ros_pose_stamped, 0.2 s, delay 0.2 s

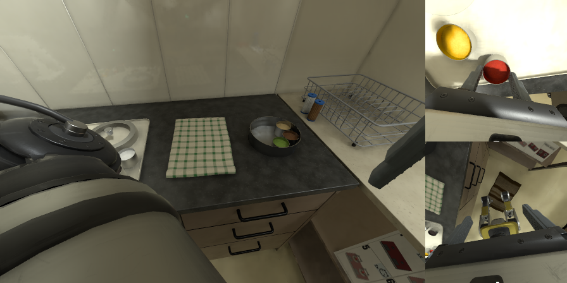R 276 -49 1180, 0 0 -100, 0 -100 0, 110. L -116 618 912, 0 0 -100, 55 -84 0, 58. Base. Head 46 43. Camera 98 59 1305, 51 52 -68, 72 -70 0
right_pose: {position: {x: 0.2760, y: -0.0491, z: 1.1803}, orientation: {x: -1.000, y: 0.000, z: 0.000, w: 0.000}}
right_gripper: {position: 0.1100}
left_pose: {position: {x: -0.1156, y: 0.6176, z: 0.9121}, orientation: {x: 0.958, y: 0.286, z: -0.001, w: 0.000}}
left_gripper: {position: 0.0583}
base: {forward: 0.0000, left: 0.0000, turn_left: 0.000}
head: {pan: 0.800, tilt: 0.752}

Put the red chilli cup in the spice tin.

right_pose: {position: {x: 0.2760, y: -0.0491, z: 1.1828}, orientation: {x: -1.000, y: 0.000, z: 0.000, w: 0.000}}
left_pose: {position: {x: -0.1155, y: 0.6176, z: 0.9140}, orientation: {x: 0.958, y: 0.286, z: -0.001, w: 0.001}}
left_gripper: {position: 0.0551}
